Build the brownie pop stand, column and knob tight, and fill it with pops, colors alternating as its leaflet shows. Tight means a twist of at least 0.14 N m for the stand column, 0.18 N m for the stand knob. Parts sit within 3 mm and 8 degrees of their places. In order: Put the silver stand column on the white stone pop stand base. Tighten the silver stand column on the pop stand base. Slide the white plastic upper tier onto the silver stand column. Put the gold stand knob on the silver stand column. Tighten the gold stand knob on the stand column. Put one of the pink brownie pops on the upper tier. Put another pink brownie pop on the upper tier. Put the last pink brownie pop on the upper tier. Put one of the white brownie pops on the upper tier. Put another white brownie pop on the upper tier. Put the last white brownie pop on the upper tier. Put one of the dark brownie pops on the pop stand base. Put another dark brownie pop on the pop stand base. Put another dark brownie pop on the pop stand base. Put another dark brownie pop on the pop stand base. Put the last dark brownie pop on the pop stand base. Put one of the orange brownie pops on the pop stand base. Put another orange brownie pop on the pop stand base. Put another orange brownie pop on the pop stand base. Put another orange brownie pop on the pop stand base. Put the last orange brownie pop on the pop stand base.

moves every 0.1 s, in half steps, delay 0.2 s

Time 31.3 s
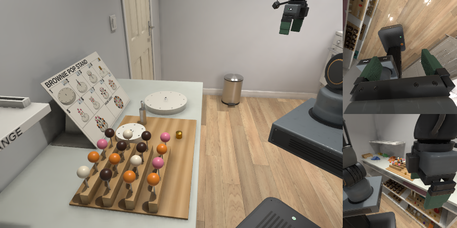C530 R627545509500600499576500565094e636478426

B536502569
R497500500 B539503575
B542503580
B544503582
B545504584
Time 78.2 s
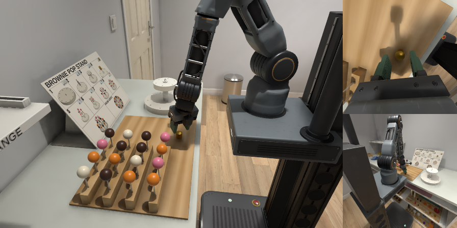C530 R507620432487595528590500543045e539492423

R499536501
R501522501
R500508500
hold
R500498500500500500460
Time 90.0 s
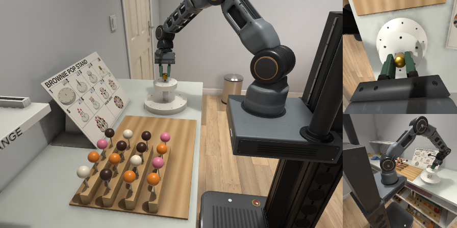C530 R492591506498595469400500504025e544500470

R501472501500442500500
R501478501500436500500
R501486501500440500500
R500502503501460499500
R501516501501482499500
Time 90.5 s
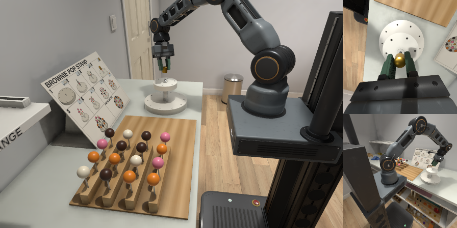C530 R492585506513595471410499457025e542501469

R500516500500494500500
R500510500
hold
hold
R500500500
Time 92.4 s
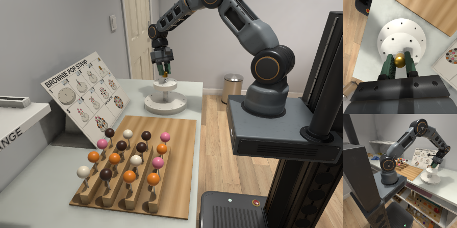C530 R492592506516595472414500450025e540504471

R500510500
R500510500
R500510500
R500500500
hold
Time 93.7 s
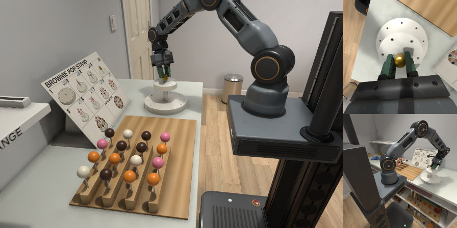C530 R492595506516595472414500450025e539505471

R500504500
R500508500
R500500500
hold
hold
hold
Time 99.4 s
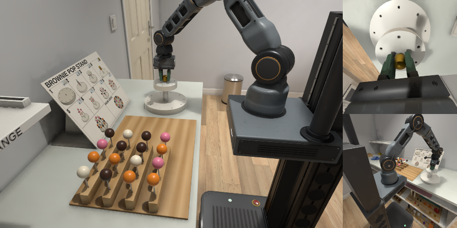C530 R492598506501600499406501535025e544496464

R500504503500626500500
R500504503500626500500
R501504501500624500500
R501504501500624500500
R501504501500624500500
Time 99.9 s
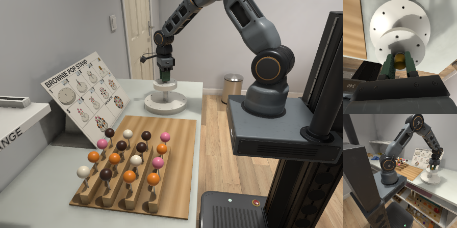C530 R492598506501600499491501600025e544497464

R503504500500624500500
R503504500500624500500
R503504500500626500500
R503504500500626500500
R504504499499624499500
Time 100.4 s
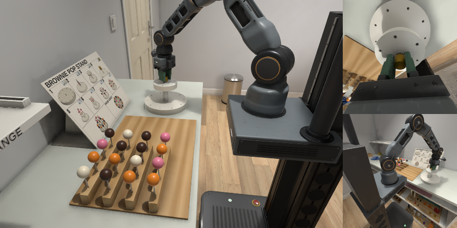C530 R492598507500600500586500552025e544496464

R504504499500624500500
R503504497500624500500
R503504497499624499500
R503504497500624500500
R501504496500626500500
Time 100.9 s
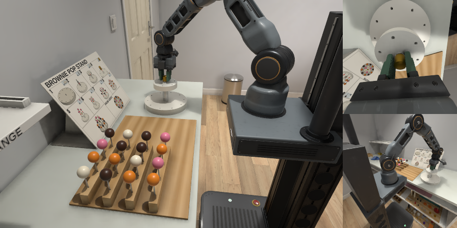C530 R492598507501600500584499446025e544496464

R500504497500626500500
R500504497500624500500
R500504497500624500500
R500504497500616500515
R499504499500574500512
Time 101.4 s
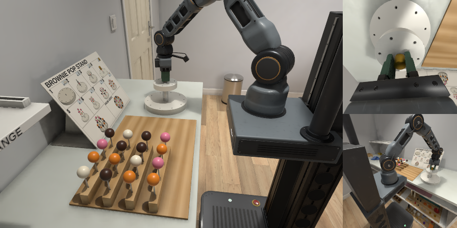C530 R492598506501600500488500401025e544496464

R499504499500530500500
hold
hold
hold
R501500501500490500500
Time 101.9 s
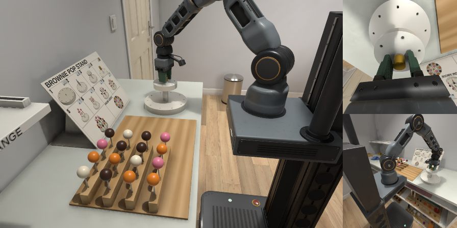C530 R492598506501600500455500411037e544497464

R501500501500450500500
R501500501500406500500
R500498500500380500500
R500500500500376500500
R500500500500376500500
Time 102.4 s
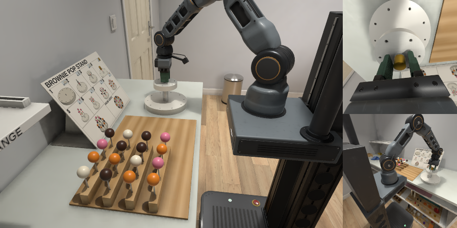C530 R492598506501600500510500401037e544496464

R501500501500376500500
R500500503499374499500
R499500501499374499500
R497500500500376500500
R499500499500376500500
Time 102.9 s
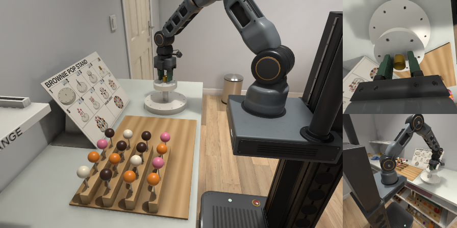C530 R492598507501600500594499466037e544497464

R500500500500376500500
R500500500500374500500
R500500500500374500500
R500500500500376500500
R500500500500376500500
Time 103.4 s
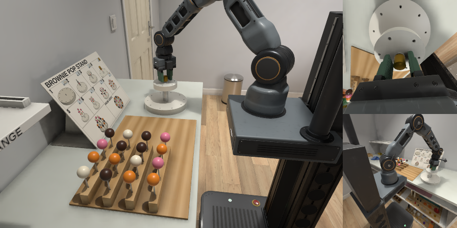C530 R492598507501600500571500570037e544497464

R500500500500376500500
R500500500500376500500
R500500500500376500500
R500500500500376500500
R500500500500374500500
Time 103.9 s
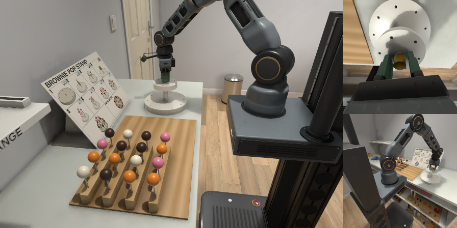C530 R492598507500600500468501595037e544497464

R499500499500374500500
R500500500501376499500
R500500500500376500500
R500500500500376500500
R500500500500376500500
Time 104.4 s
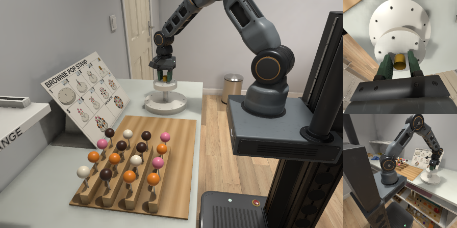C530 R492598506501600500401501512037e544497464

R500500500500384500463
R500500500500424500500
hold
hold
R500498500500500500500
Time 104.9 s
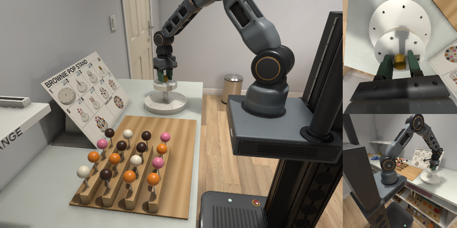C530 R492598507501600500421501439035e544497464

hold
hold
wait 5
R500496500500550500500
R500498500500600500500
R500498500500622500500
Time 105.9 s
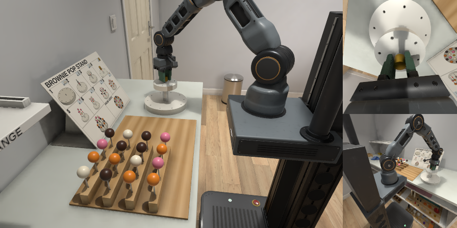C530 R492598507501600500414501449025e544497464

R500498500500624500500
R500498500500626500500
R500498500500626500500
R500498500500624500500
R500498500500624500500
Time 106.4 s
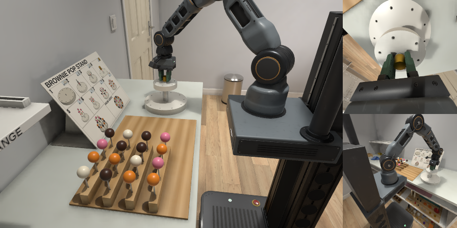C530 R492598507501600499416501555025e544497464

R500498500500624500500
R500498500500626500500
R501498501500626500500
R501498501500624500500
R501498501500624500500
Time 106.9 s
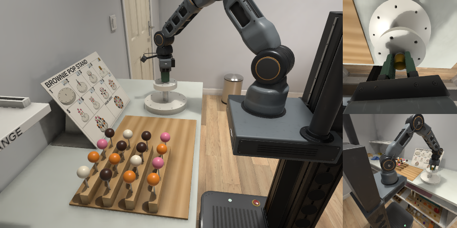C530 R492599506501600499513501599025e544497464

R500498500500624500500
R500498500500626500500
R501498501500626500500
R501498501500624500500
R501498501500624500500
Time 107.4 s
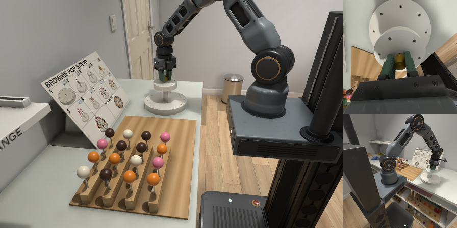C530 R492599506501600500595500531025e544497464

R500498500500624500500
R500498500500626500500
R500498500500626500500
R501498499500624500500
R503498500500624500500
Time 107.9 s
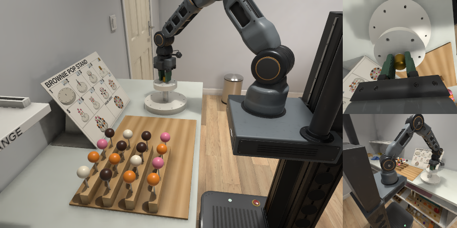C530 R492599506501600500570499428025e544497464

R500498500500624500500
R500498500500626500500
R500498500500616500515
R500498500500574500512
R500498500500530500500
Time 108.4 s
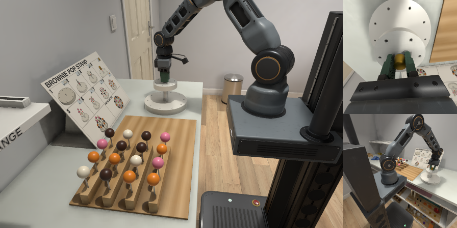C530 R492599507501600500468500405025e544497464

hold
hold
hold
R501500499500492500500
R501500499500450500500
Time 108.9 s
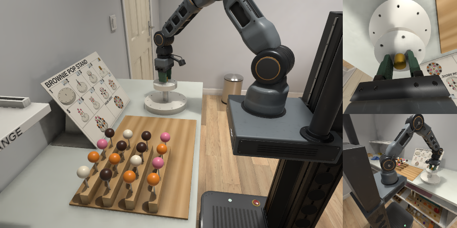C530 R492598507501600500456500410037e544497464

R500500500500404500500
R500500500500380500500
R500500500500376500500
R501498501500376500500
R501500501500376500500
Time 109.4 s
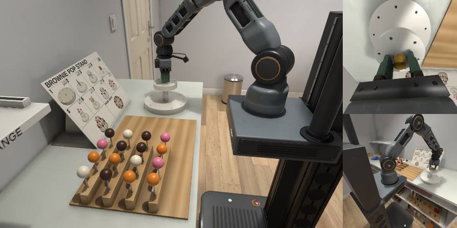C530 R492598506501600500532500405037e544497464

R500500500500376500500
R500500500500374500500
R500500500500374500500
R500500500499376499500
R500500500499376499500
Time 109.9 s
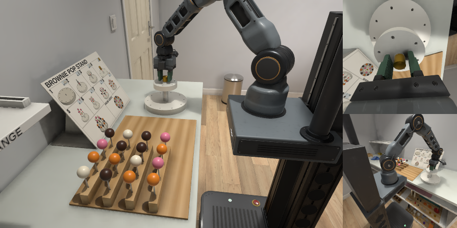C530 R492598507500600500599500488037e544496464

R500500500500376500500
R500500500500376500500
R500500500500376500500
R500500500500374500500
R500500500500374500500
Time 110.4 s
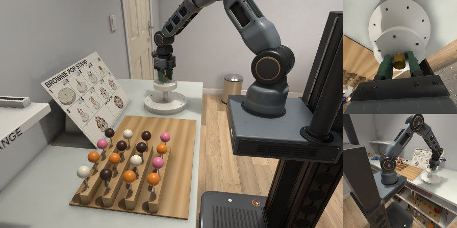C530 R492598507501600499554500584037e544497464

R500498500500376500500
R500500500500376500500
R500500500500376500500
R500500500500374500500
R500500500500376500500
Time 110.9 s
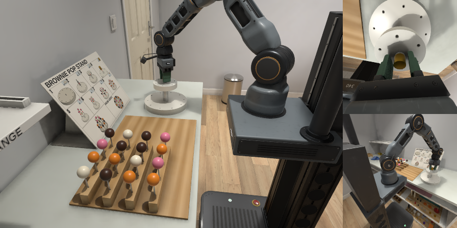C530 R492598507501600500448501585037e544497464

R500500500500376500500
R500500500500376500500
R500500500500374500500
R500500500500374500500
R500500500500384500463
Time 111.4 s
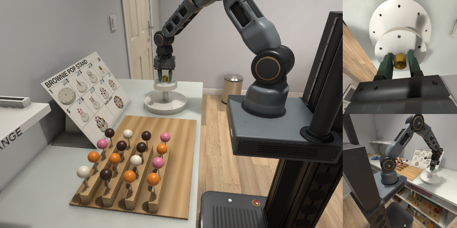C530 R492598507501600500400501490037e544497464

R500500500500426500500
R500500500500470500500
hold
hold
hold
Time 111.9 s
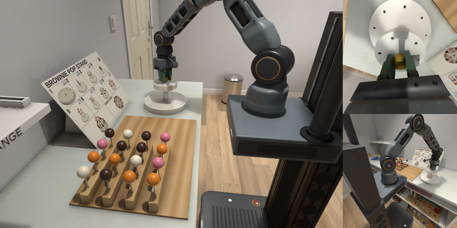C530 R492598506501600500421501438025e544497464

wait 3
R500500500500550500500
R500500500500600500500
R500500500500624500500
R500500500500624500500
R501500501500624500500
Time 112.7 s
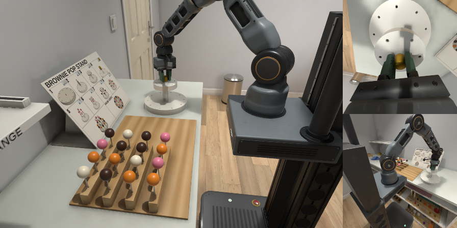C530 R492598506501600500402501479025e544497464

R501500501500624500500
R501500501500626500500
R501500501500626500500
R501500501500624500500
R501500501500624500500
